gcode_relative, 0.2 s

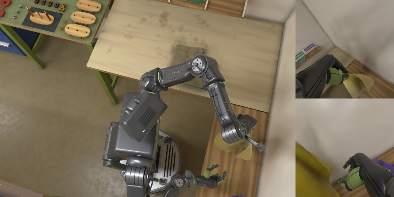R 423 -126 236, 62 74 -26, 78 -62 10, 20, tips 15 22 124, 15 72 125, 6 43 74, -10 40 66, -21 39 60. L 485 8 494, 18 -11 -98, -51 -86 0, 0, tips 15 -42 125, 18 -52 126, 6 -45 63, -10 -43 56, -22 -42 51. Base. Camera 182 -315 1642, -11 35 -93, 99 13 -7

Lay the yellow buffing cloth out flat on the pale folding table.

T1 G91 G1 X0.2 Y5.7 Z0.3 A0.2 B0.1 C-3.9 S20.0
T2 G91 G1 X-0.4 Y-1.9 Z-0.2 A0.0 B0.1 C4.4 S0.1
